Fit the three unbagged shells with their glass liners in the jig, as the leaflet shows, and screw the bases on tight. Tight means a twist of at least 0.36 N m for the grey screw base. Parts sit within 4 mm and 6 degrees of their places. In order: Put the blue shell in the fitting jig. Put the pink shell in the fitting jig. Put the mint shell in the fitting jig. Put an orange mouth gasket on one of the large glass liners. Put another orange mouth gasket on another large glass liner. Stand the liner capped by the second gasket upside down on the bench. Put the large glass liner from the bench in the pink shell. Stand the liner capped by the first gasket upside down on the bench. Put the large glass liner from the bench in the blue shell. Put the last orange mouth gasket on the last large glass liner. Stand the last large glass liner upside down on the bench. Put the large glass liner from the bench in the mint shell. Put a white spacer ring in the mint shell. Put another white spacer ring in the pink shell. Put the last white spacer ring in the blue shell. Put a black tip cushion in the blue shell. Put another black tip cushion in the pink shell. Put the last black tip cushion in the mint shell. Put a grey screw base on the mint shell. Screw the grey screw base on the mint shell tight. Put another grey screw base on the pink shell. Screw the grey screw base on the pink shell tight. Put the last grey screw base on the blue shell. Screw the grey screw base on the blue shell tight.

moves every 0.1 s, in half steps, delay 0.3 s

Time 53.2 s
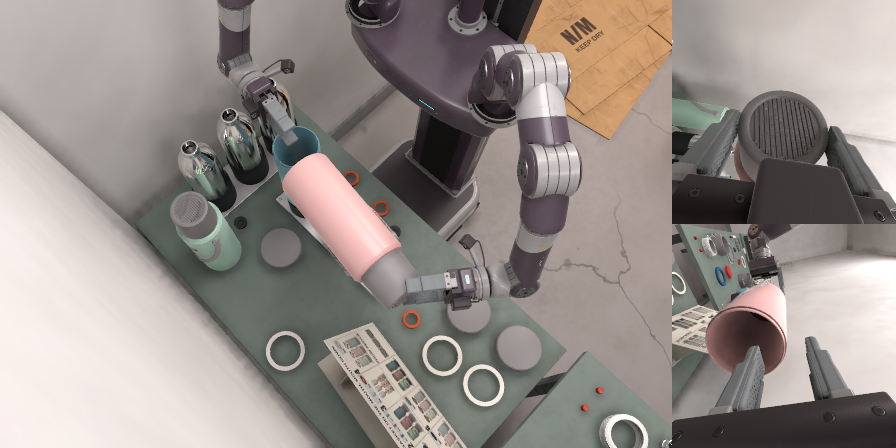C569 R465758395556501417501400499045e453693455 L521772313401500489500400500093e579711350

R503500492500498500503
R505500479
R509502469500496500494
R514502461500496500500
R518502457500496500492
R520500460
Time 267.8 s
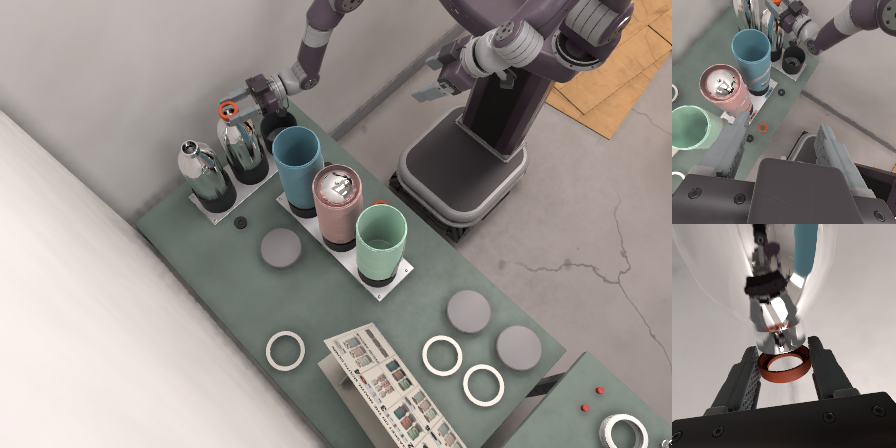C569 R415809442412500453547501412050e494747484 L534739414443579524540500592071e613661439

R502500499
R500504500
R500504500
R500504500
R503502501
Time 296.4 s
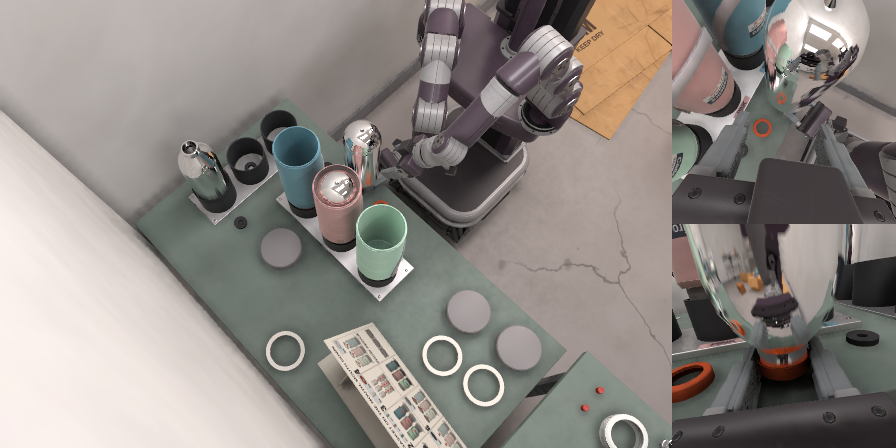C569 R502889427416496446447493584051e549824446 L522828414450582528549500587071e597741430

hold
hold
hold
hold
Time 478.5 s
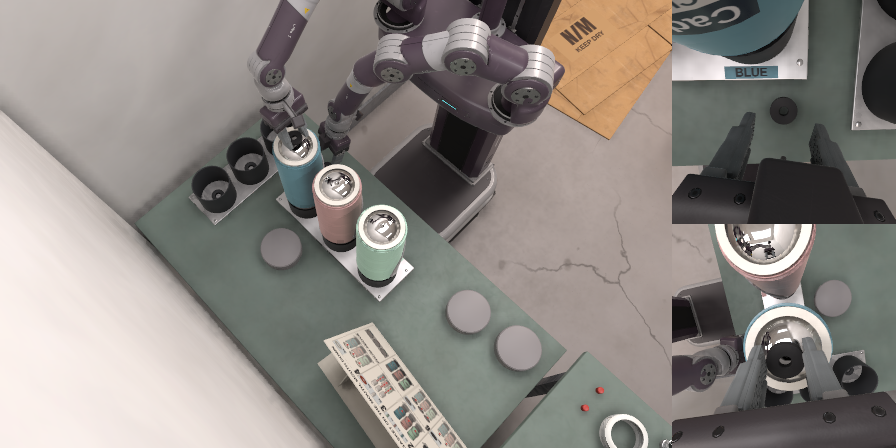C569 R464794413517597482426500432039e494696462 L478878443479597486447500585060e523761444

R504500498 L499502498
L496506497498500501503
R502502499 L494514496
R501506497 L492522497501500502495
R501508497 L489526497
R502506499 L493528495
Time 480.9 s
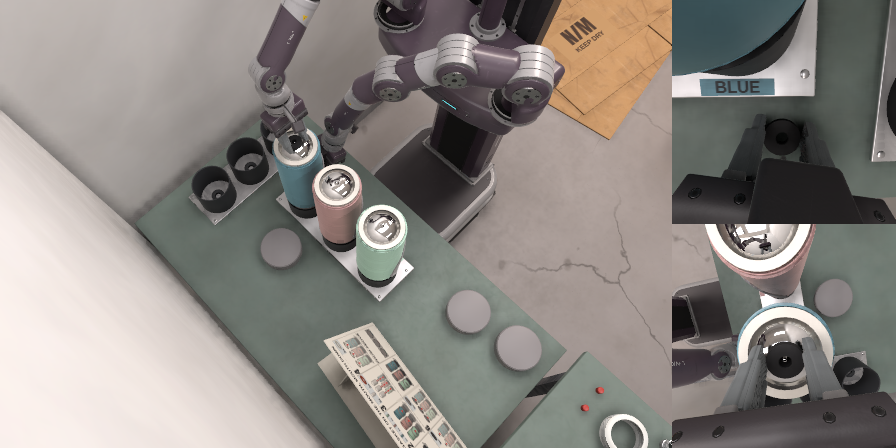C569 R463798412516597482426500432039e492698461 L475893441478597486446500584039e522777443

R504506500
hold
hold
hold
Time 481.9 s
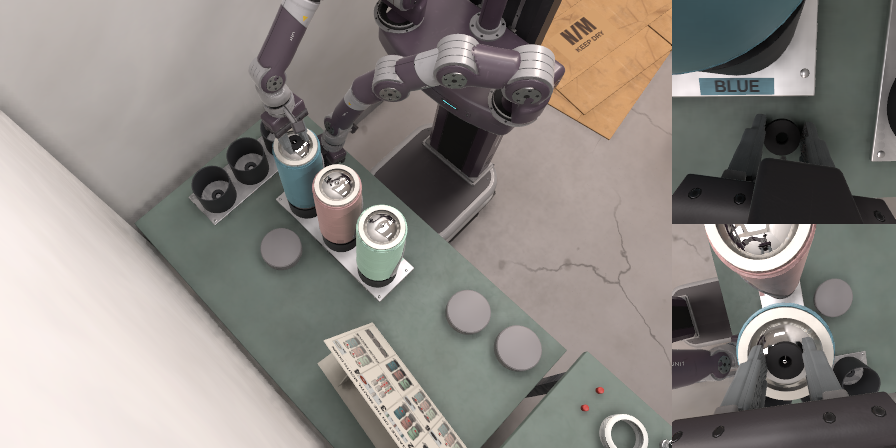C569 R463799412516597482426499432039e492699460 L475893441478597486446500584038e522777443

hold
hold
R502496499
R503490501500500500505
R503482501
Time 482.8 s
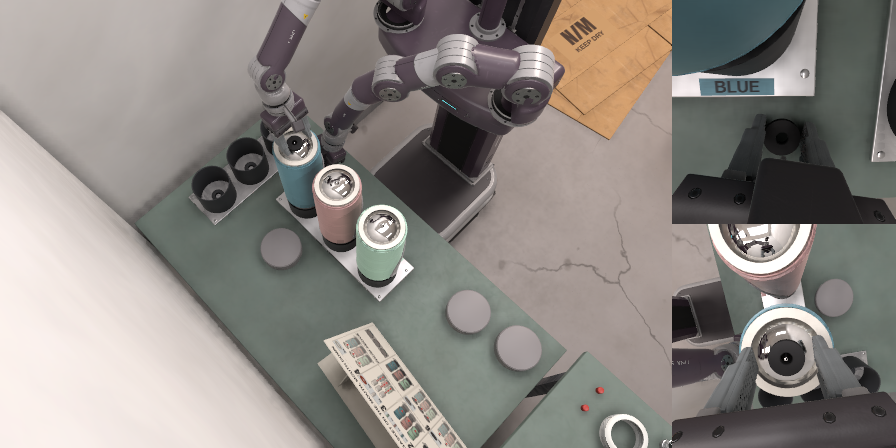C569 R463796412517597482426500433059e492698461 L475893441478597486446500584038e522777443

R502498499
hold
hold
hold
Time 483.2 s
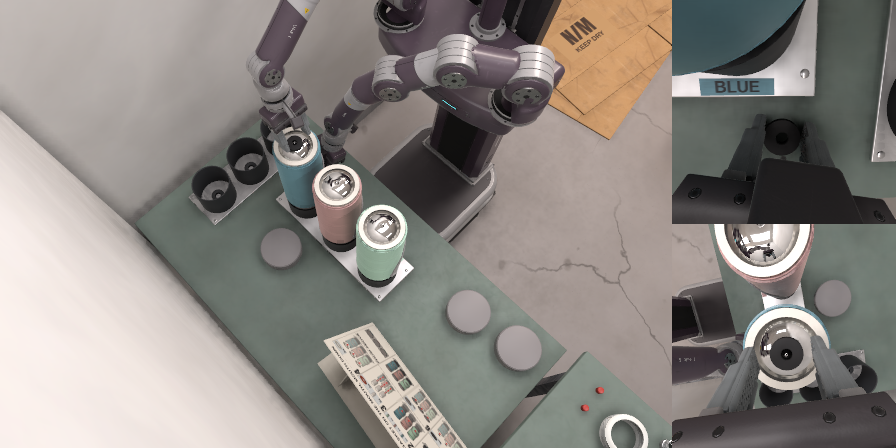C569 R463793412517597482426500433056e494696462 L475893441478597486446500584038e522777443

R503496501498500501504 L507486505
R502492504497500499503 L513472512
R497488508 L518448518
R494486510496500497500 L522430520500502500500
R492486511496500497500 L521416514e501410511
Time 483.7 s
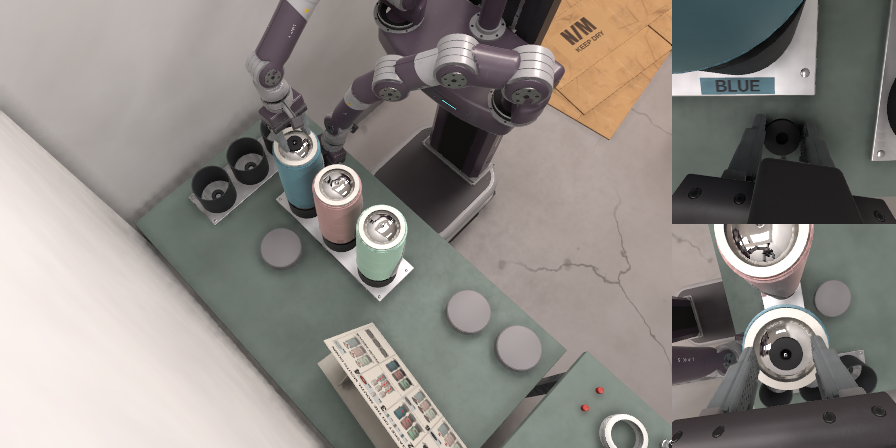C569 R463793412517597482426500433060e494696462 L475892441478597486446500584038e522776443

R492486511496500497504e493496508 L517410503
R489486510496500497500 L516406496
R490488512496500497503 L523408493499502498500
R492486511496500497500 L522402491
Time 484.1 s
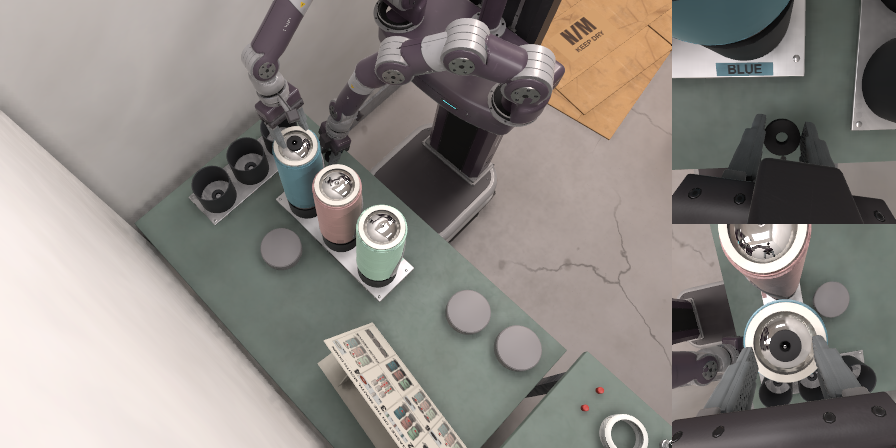C569 R462791413518596480426500433059e493695464 L478881445477596486447500585038e524761446

R493494513 L526406485499502498500
R490496512499500498500 L522406482501502497500
R490496512496500497500 L520406481501504497500
R491494513496500497500 L519406479499506498500
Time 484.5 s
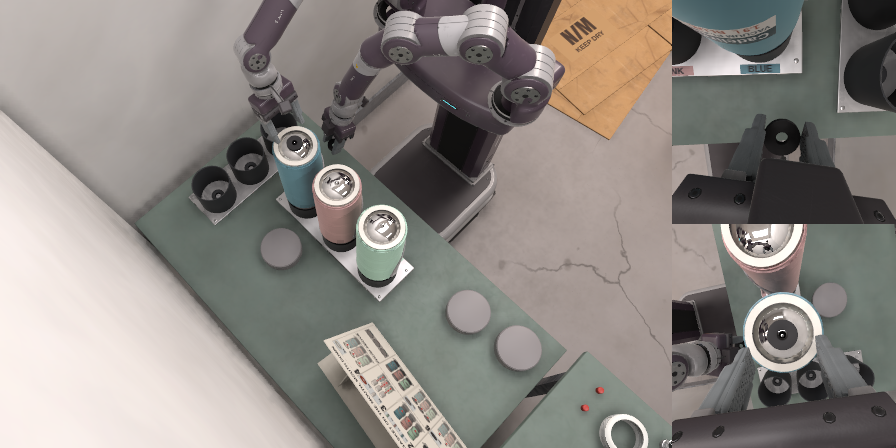C569 R459788416521595477426500432065e491695466 L482858444477596487448499586038e527741445

R492494515497500499505 L522404477499506498500
R492496515497500499500 L525406474499506498500
R492498515496498497500 L526404471500508500500
R491496513 L526406471500510500500
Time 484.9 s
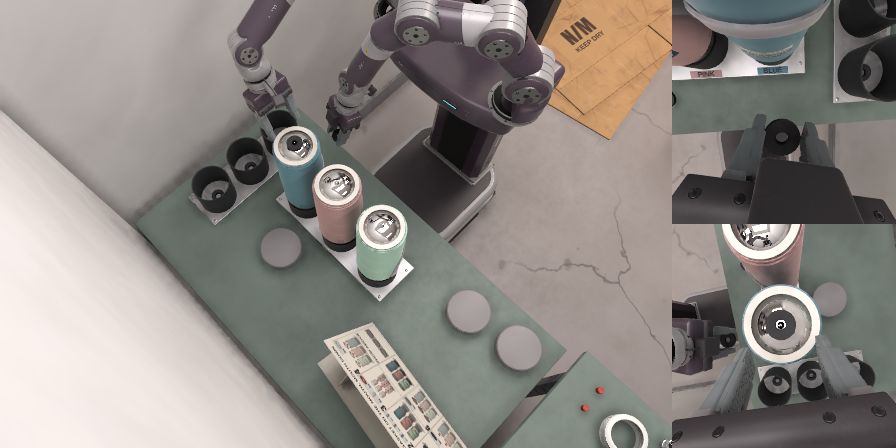C569 R456787419523594475426500432065e490695468 L486838440477597488451499587038e533722441

R489496514499500498503 L523408470499512498500
R490496516499500498500 L525414469499512498500
R490498516496500497500 L527420470499514498500
R492498515 L528428468499514498500
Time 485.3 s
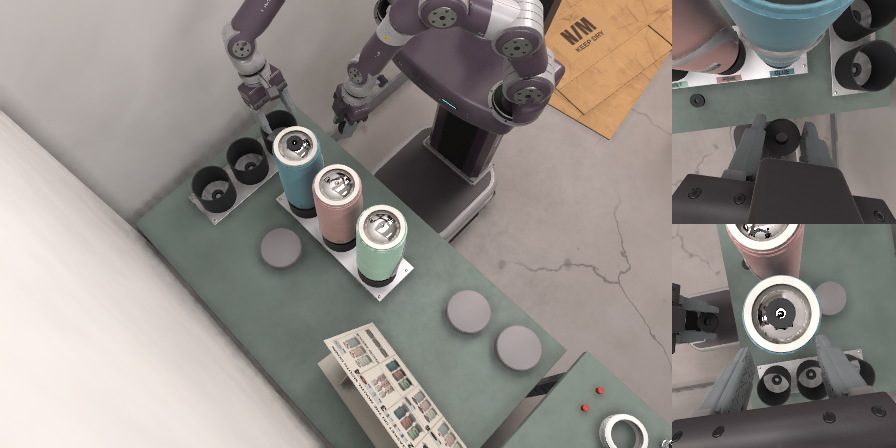C569 R454787422524593473427500432065e488695470 L491821435476596489456499590038e543704436

R492498515499498498500 L523434461499514498500
R490498516499498498500 L512440444500518500500
R489498517497498499505 L503444427500520500500
R490498516497500499500 L491456412499520498500
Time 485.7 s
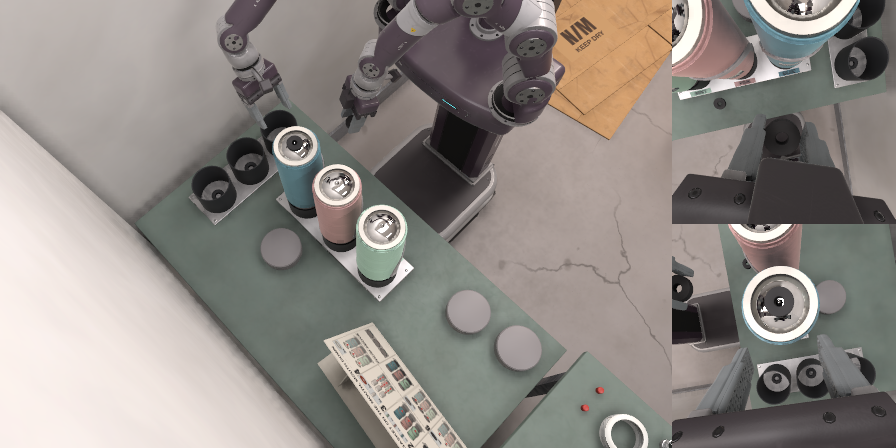C569 R451787426526592472427500432068e486696472 L496801427475597492466500594038e555692431

R492498515499500498500 L480466407497518499500
R490498516499498498500 L472482411498516501500
R490498516499498498500 L469496417498512501500
R490496516 L464512422498510501500
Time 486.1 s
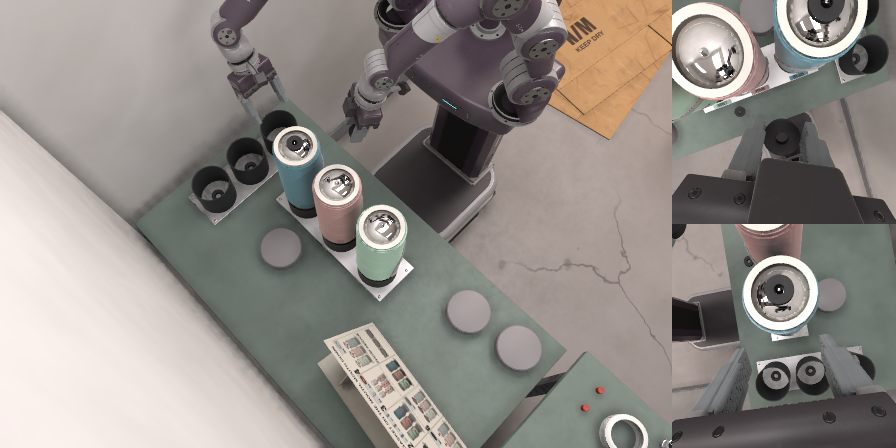C569 R448786429527592470428499431073e484697474 L497790413475597496480499598038e562687424

R490496516499500498503 L463520427498508501500
R493498513 L469520444
R497498508500498500496 L477516464499502503500
L489508483
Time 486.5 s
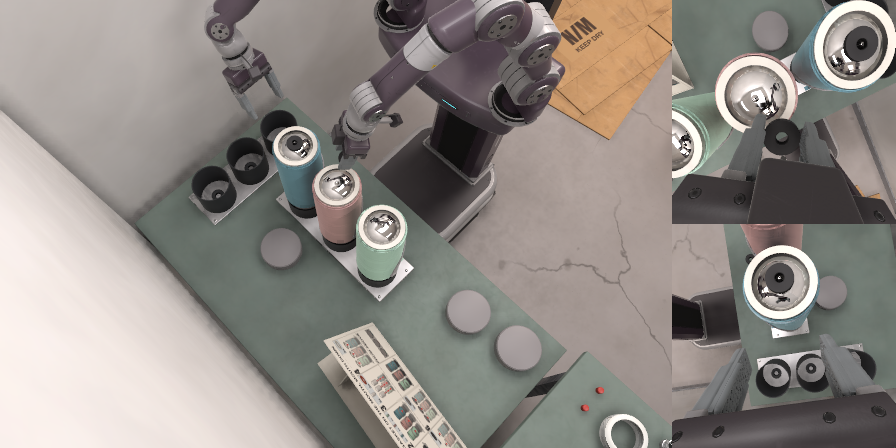C569 R446786432529591470428500430073e482697475 L490789395475597498490499600038e556691415

R504496503
L502498499498500501500
L503498501
hold
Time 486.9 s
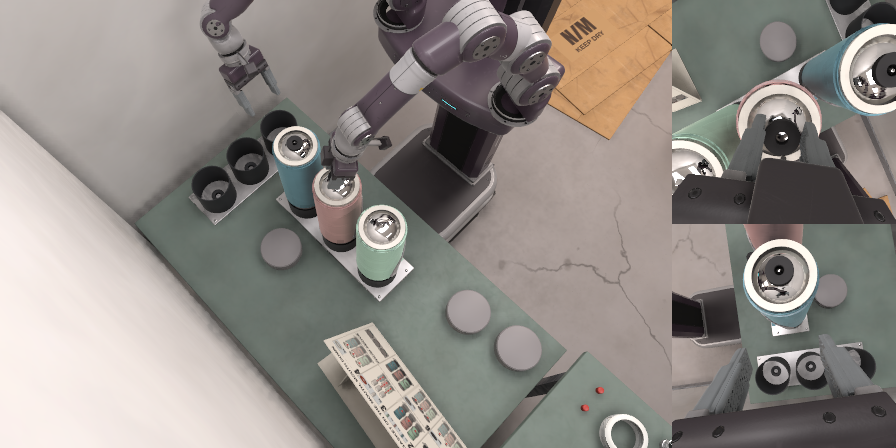C569 R444786434530591470429500430072e481698476 L485793386474597499492499600038e551695410

hold
hold
hold
hold
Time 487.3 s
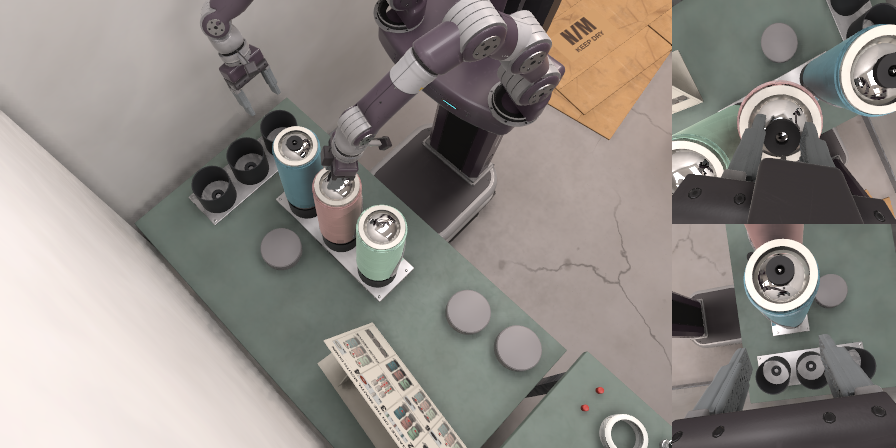C569 R444786434530591470429500430072e481698476 L485793386474597498492500600038e551695410

hold
L504498500
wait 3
L503504501
L501510502
L501514502
L502514499
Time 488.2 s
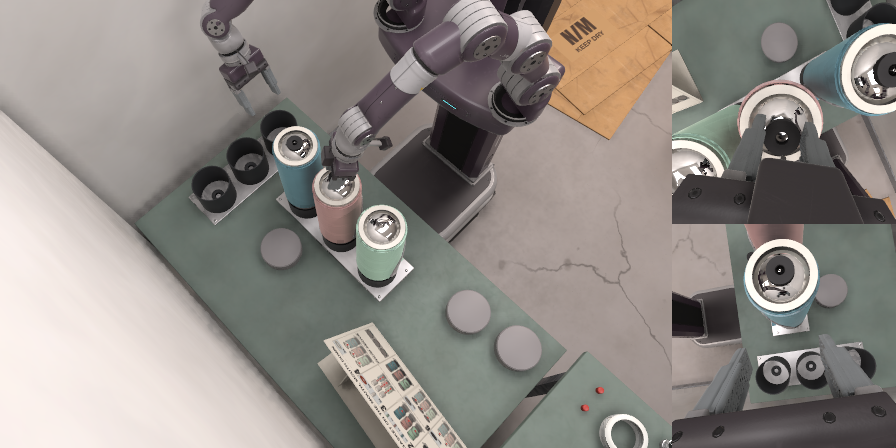C569 R444786434530591470429500430072e481698476 L485793386474597498492500600038e551695410

L503514501
L503512501
L503510501
L503508501
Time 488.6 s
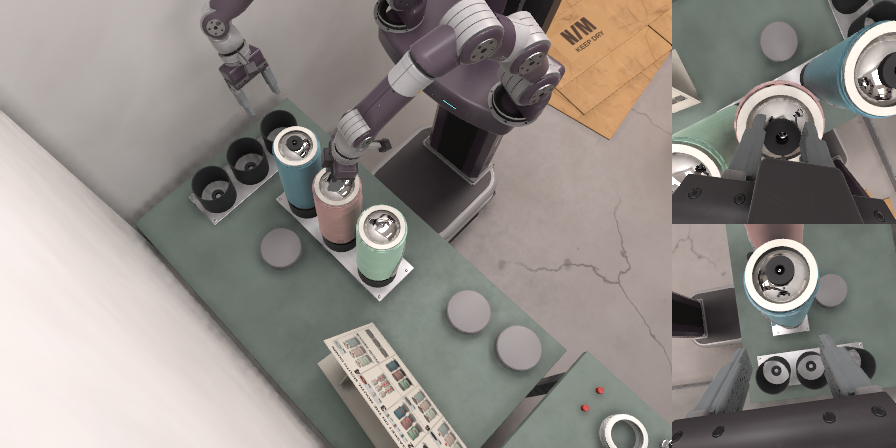C569 R444786434530591470429500430072e481698476 L485795386474597498492500600038e550697409

L504508500
hold
L504506498
hold
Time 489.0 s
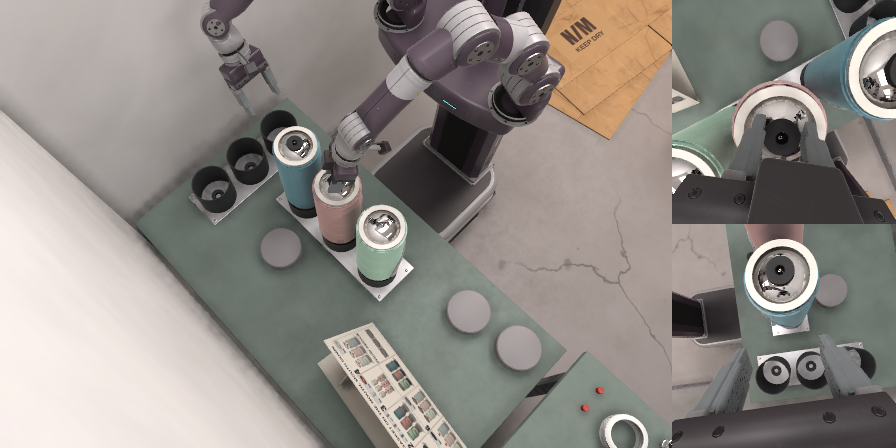C569 R444786434530591470429500430072e481698476 L485799387474597498492500600038e548698409

hold
hold
hold
L504502500
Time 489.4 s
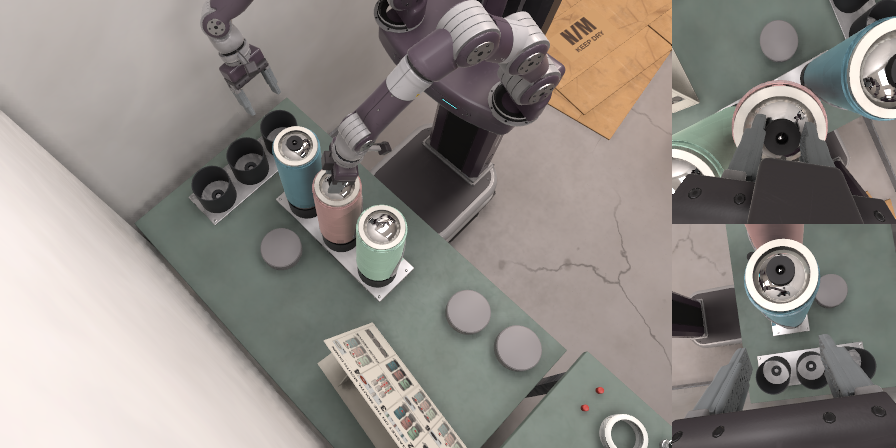C569 R444786434530591470429500430072e481698476 L485799386474597498492500600038e548698409

L504500500500500500515
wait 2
L503496501
R503498501 L503496501500500500504
L503496501
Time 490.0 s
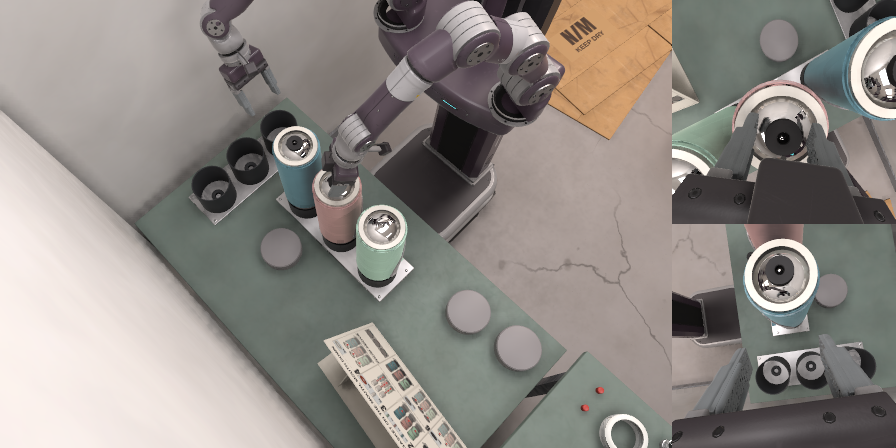C569 R444786434530591470429500430072e481698476 L485799386474597498492500600053e549698409

L502496499
L502488499
L503480501
L504472503
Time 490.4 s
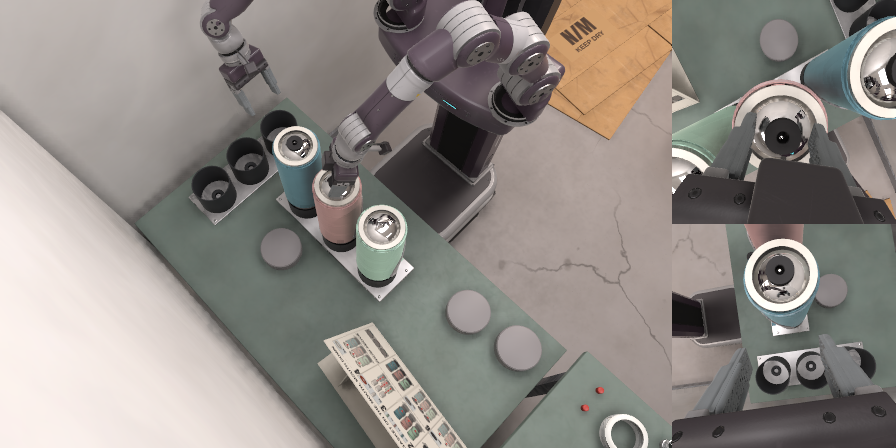C569 R444786434530591470429500430072e481698476 L485798386474597498492500600057e549698409

L503472501
L503480501
hold
hold
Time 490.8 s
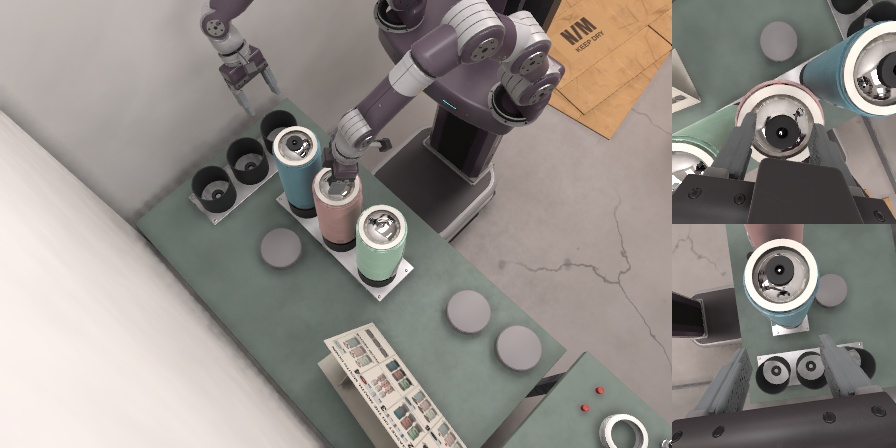C569 R444786434530591470429500430072e481698476 L485794387474597498492500600057e550696410

hold
L510496502500496500500
L520492503498490501504
L533488508499482503500
L543484509499476503500
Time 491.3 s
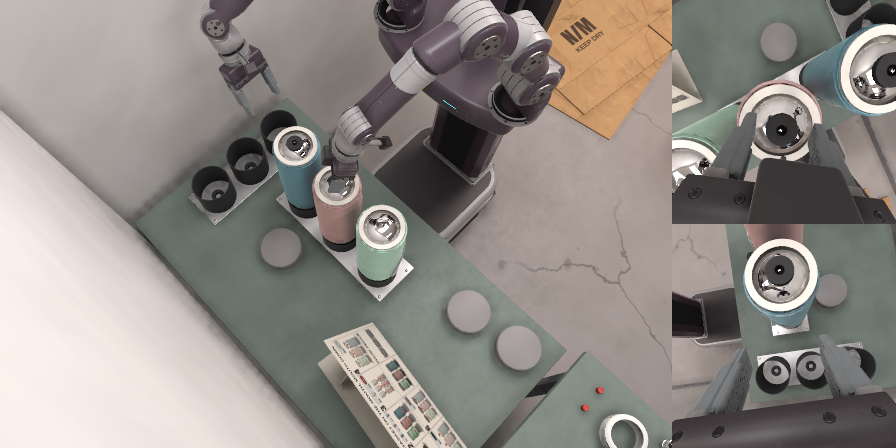C569 R444786434530591470429500430072e481698476 L485793386474597498492500600057e551695410

L550484510500472500500
L553488511500470500500
L551494512500470500500
L552498514500470500503
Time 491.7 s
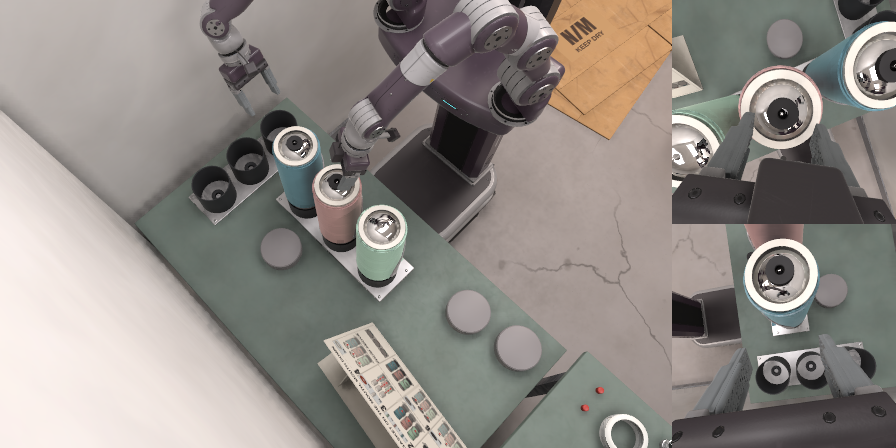C569 R444786434530591470429500430072e481698476 L491791388473596494480500598061e556692413

L553502516500470500500
L555506515500468500495
L557510516502466499500
L558514517502466499500
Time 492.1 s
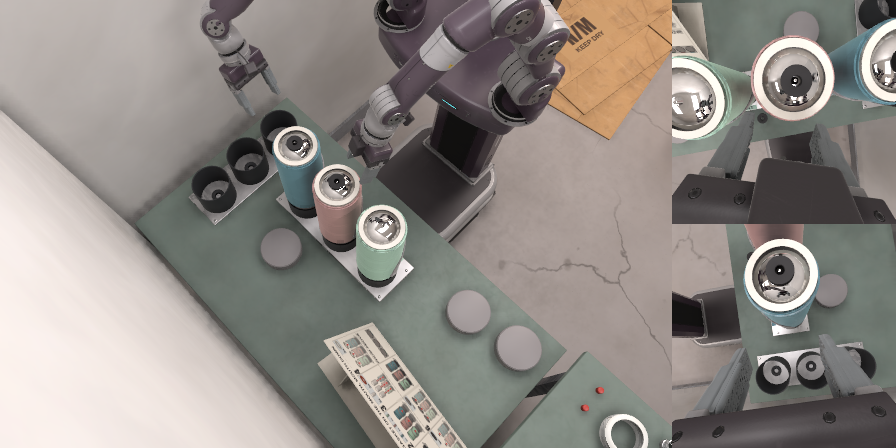C569 R444786434530591470429500430072e481698476 L502789390474596488458500591065e564687417

L557518516499468498500
L555522515499468498500
L548526511502470499500e502500504
L539528505502472499500
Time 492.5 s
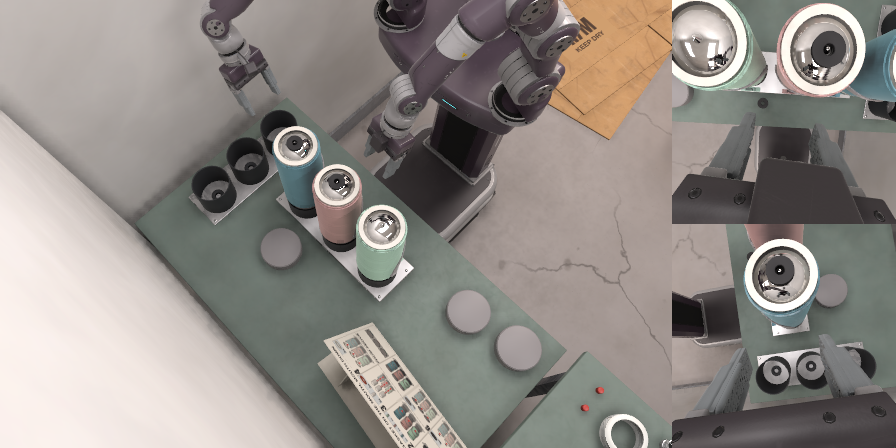C569 R444786434530591470429500430072e481698476 L513792394478596483437499578060e570685420

L529534499500476500500
L521542494500480500500
L518556491500482500500
L520572490500482500500
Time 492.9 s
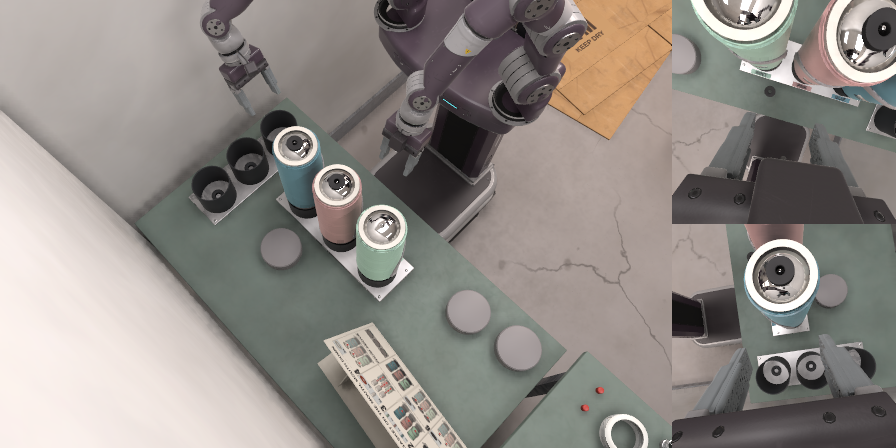C569 R444786434530591470429500430072e481697476 L523797396483596479422500562060e572685422

L519586493500482500500
L519598493500484500500
L516604492498488501500
L513604491499490503500
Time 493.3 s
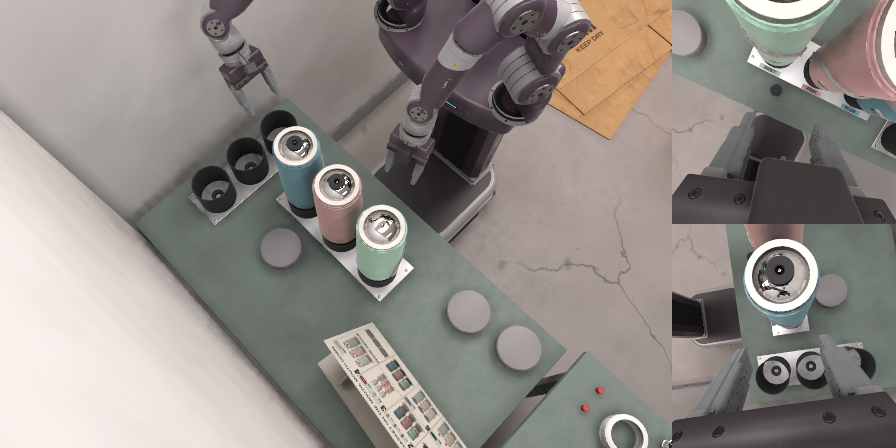C569 R444786434530591470429500430072e481698476 L527810394486596476414500550060e567693419

L512602492e486592489
Re501504502 L508596494498498501500
L503592492e480586488
Re496494500 L500592491e473582482
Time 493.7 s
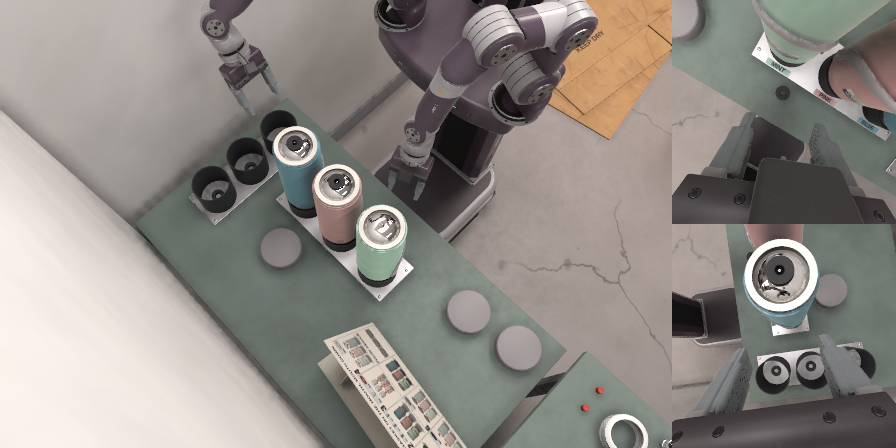C569 R444786434530591470429500430072e481697476 L530832392489596475409500541060e563713417

L500594491501500502500
R502496499498500501500 L495588489
L495588491
L494578492e480576488
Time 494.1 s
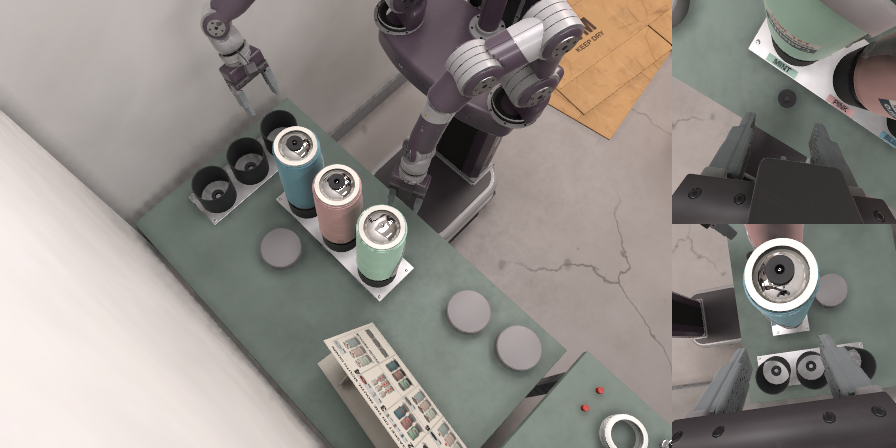C569 R444786434530591470429500430072e481699476 L531854390490596475409501540060e557732414

Re497502499 L495560494
L495538494
R503496501500500500500 L497514495
L502506499
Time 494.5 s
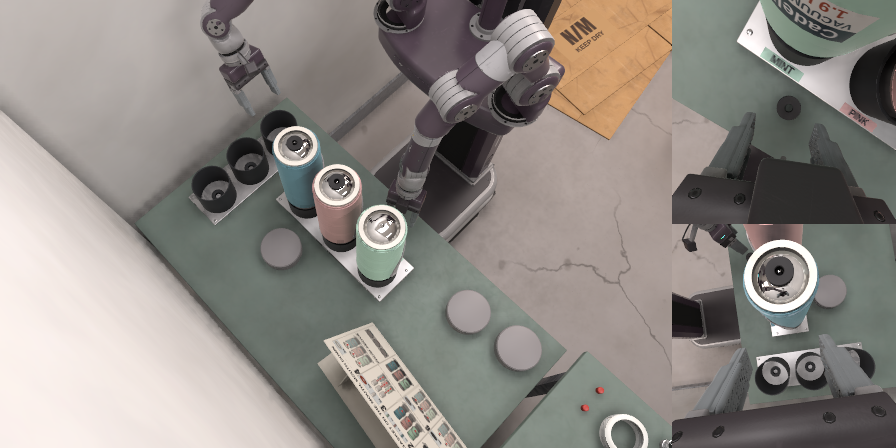C569 R444786434529591469429499430072e482699476 L530873389490596475408501540060e551750410

R503498501
hold
L500498500
hold
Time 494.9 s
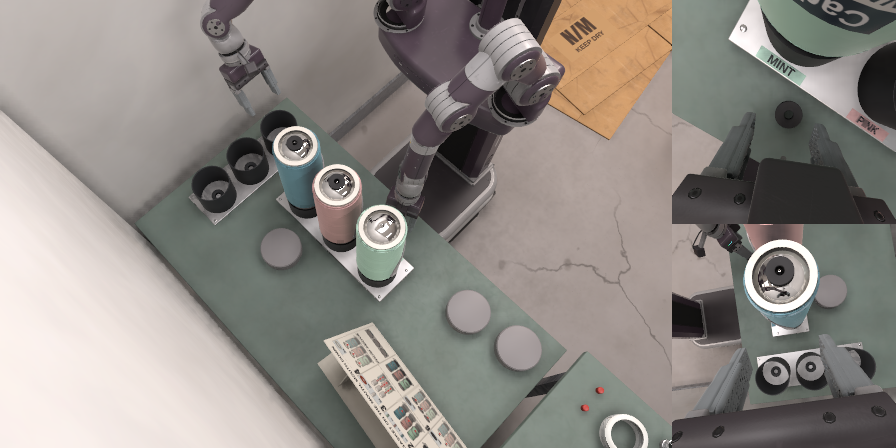C569 R444786434530590470429500430072e481698476 L529878388490596475408500540060e550755409

L500502500
L497506499
L495512498500500500503
L492522497
L491532496499500503500
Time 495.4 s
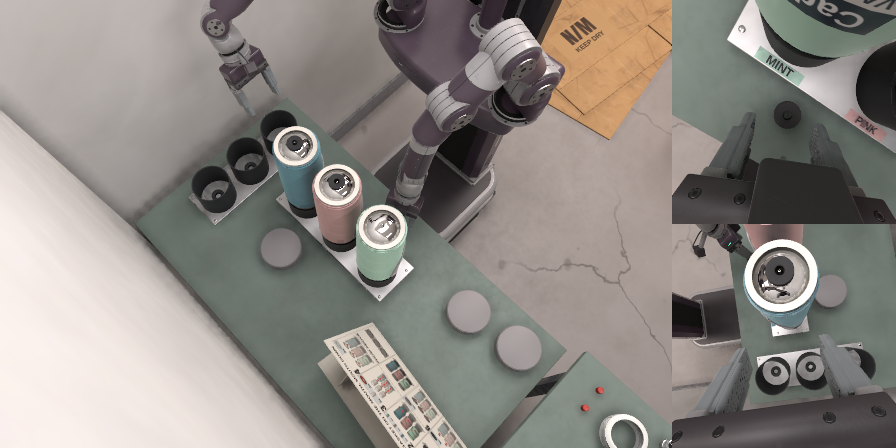C569 R444786434530591470429500430072e481698476 L529878388489596475409500540060e550755409

L493536495
L495536496500500500497e489536492
Re497502499 L495534496
L498528496501500502495
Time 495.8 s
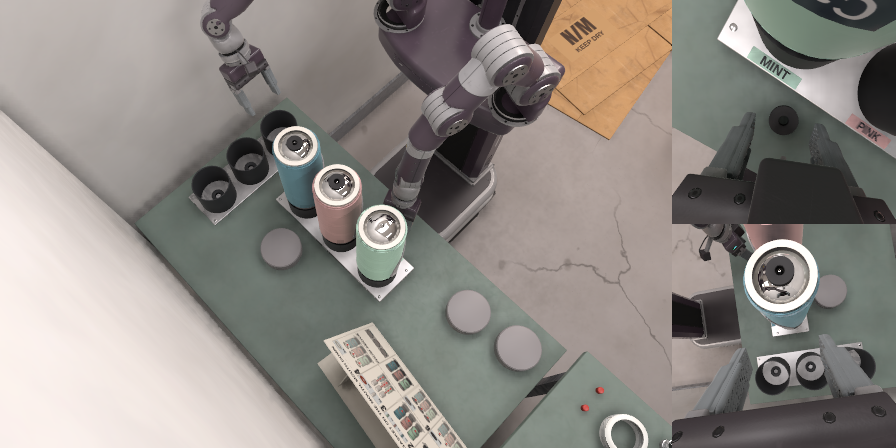C569 R444786434530591470429500430072e481698476 L527883387489596475409500540060e549760409

L501518497
L503510501
L500502500
hold
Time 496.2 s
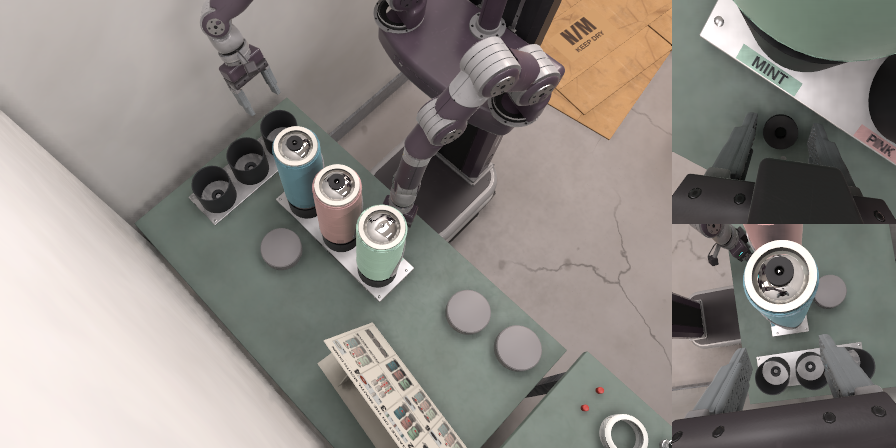C569 R444786434530591469429500430072e481698476 L525891386489596475408500540056e547768408

hold
L503498501
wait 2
L502498499500500500460
L502498499500500500460
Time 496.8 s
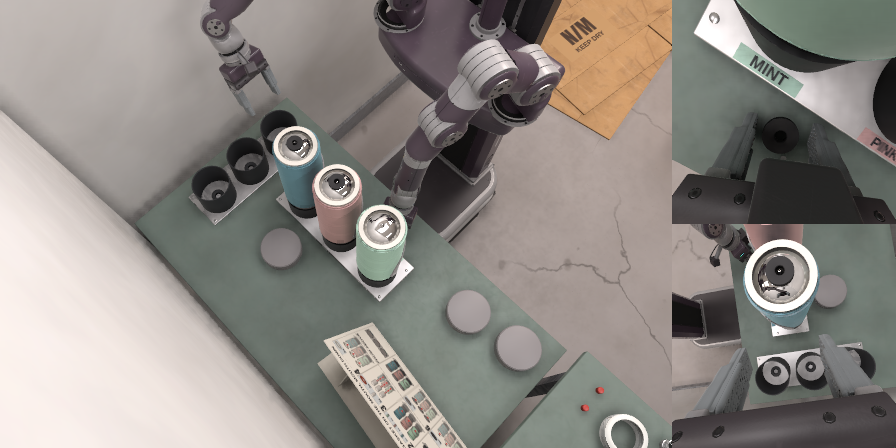C569 R444786434530591470429500430072e481698476 L526892386489596475408499540056e548770408

L503500501500500500460
L501500502500500500490
L500498500500500500490
L502498499498500501490
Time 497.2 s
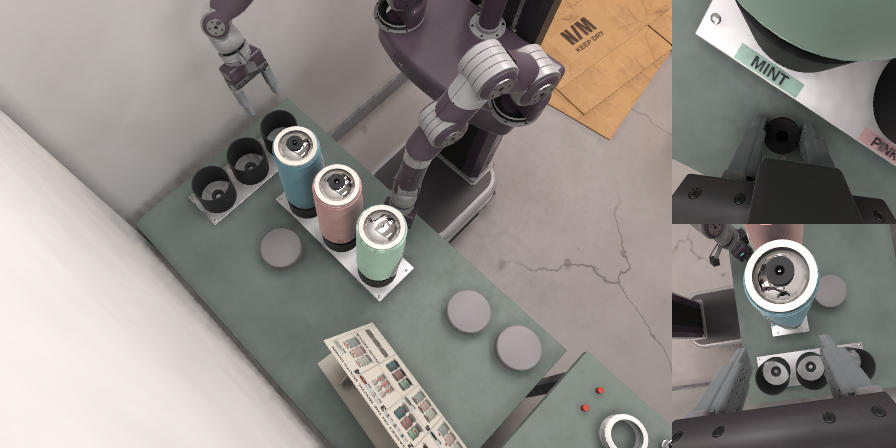C569 R444786434530591470429500430072e481698476 L526892386489596475408500540038e548769408

hold
hold
hold
hold
